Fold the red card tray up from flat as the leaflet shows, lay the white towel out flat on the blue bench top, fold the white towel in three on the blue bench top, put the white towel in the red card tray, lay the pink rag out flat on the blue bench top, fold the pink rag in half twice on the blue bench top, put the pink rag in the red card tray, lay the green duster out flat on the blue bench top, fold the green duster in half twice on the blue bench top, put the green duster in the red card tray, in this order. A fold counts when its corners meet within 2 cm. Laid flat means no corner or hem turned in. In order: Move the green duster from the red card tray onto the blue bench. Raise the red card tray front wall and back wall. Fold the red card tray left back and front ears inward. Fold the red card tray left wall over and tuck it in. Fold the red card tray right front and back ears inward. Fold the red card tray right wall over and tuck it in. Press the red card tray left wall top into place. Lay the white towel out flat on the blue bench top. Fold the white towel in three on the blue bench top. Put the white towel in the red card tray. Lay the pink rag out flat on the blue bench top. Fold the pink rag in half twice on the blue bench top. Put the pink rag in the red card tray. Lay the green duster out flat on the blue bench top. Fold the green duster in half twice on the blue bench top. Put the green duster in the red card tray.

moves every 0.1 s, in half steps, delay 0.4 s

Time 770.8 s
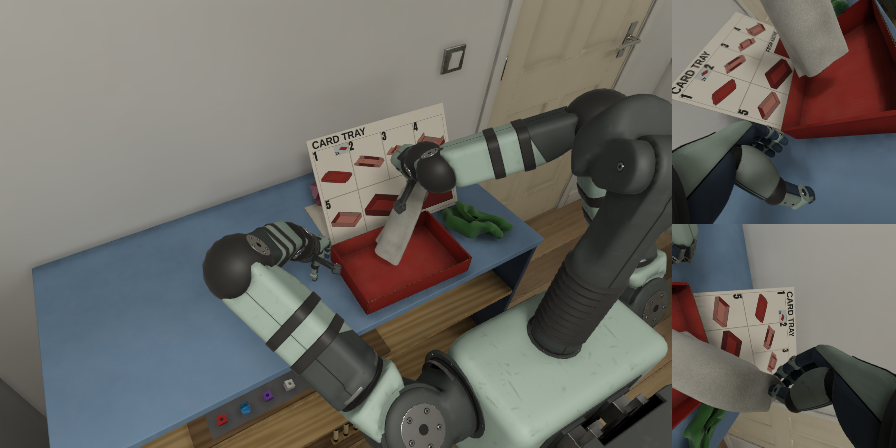C545 R542653437544582537444493582001t513534603i519548605m503549605r489543602e592586383 L491708419500600500472500404061t512498604i518424606m503424606r489423602e470616341

hold
hold
hold
hold
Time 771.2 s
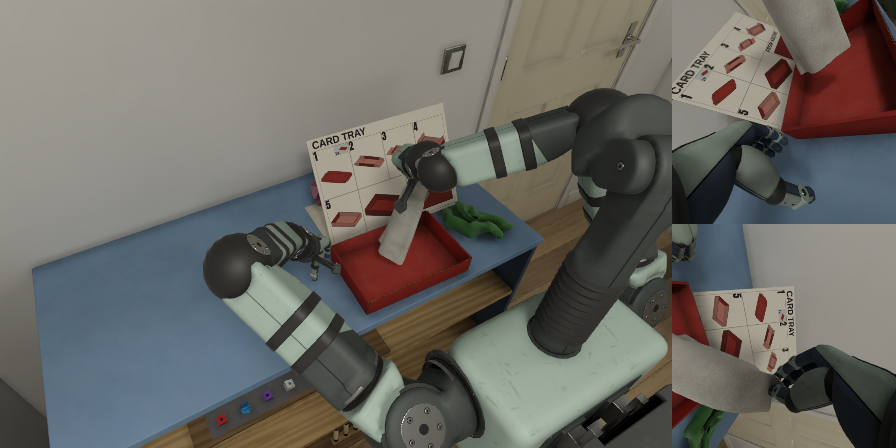C545 R543653437544582537444493582001t513534603i519548605m503549605r489543602e593586383 L491708419500600500472500404061t512498604i518424606m503424606r489423602e470616341

B500502500
B500509500
B500521500
B500534500
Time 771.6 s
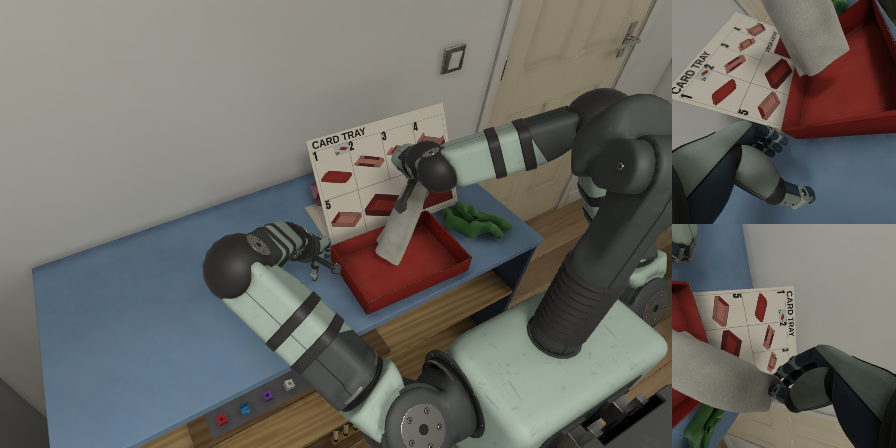C545 R543653437544582537444493582001t513534603i519548605m503549605r489543602e593586383 L491708419500600500472500404061t512498604i518424606m503424606r489423602e470616341

B500544500
B500550500
B500554500
B499554499
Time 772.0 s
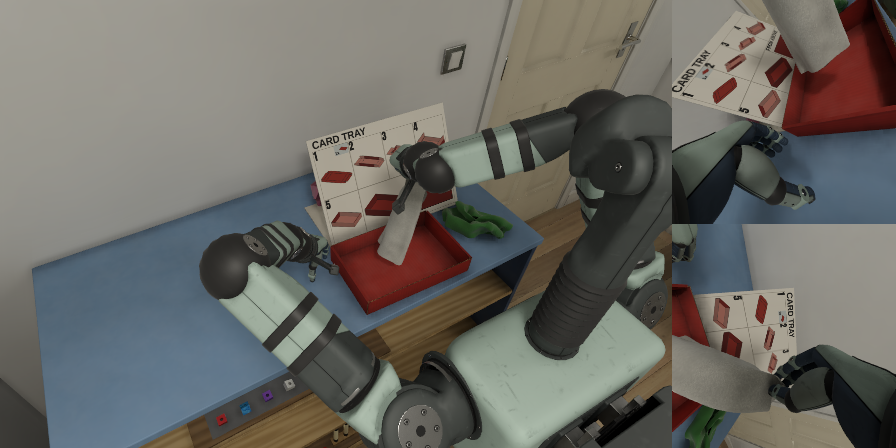C545 R539653435544582537444493582001t513534603i519548605m503549605r489543602e585586378 L488707417500600500471500404061t512498604i518424606m503424606r489423602e463616337

B499551499
B500546500
B500538500
B500527500
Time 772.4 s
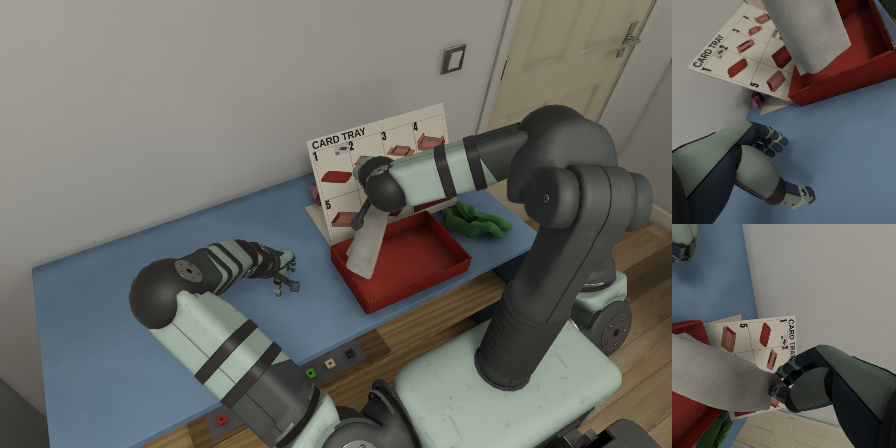C545 R517653423544581537444493582001t513534603i519548605m503549605r489543602e565586367 L466708405501600500472501404061t512498604i518424606m503424606r489423602e443616326

B500514500
R511500503
hold
hold
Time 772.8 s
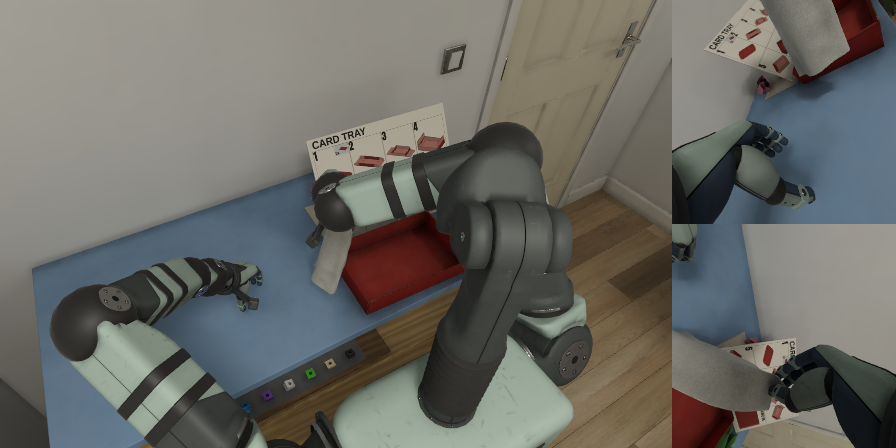C545 R501653413544581537444493582001t513534603i519548605m503549605r489543602e551586359 L450708396501600500471501404061t512498604i518424606m503424606r489423602e428616318

hold
hold
hold
hold
